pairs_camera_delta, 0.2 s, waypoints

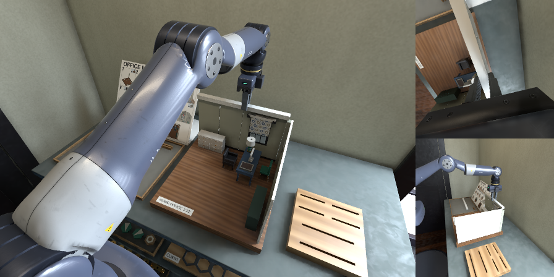R 133 -118 772, -1 76 65, 41 -59 70, 19. Base. Camera 660, 1 -76 -65

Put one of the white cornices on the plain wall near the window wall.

position x=+0 y=+1 z=+3 rotation rx=+0.3 ry=+0.0 rz=+0.3 grip=-8 | base forward=+0 left=+0 turn_left=+0.0
